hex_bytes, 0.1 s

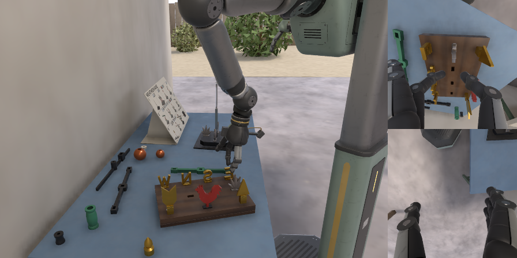R 487 176 1610, 0 100 0, -99 0 16, 126, tips 0 -75 145, 23 74 147, 0 74 147, -23 74 147. L 114 474 880, -17 98 -3, 16 0 -99, 29, tips 0 25 144, 23 -99 132, 0 -21 146, -23 -100 132. Base. Camera 609, -1 36 93, 100 2 0

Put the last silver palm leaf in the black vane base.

80080080080080080000080080080080080080080080080080080080085580389F7F97FB7EEC838008328118007FF7F38007B6816800800800800800800
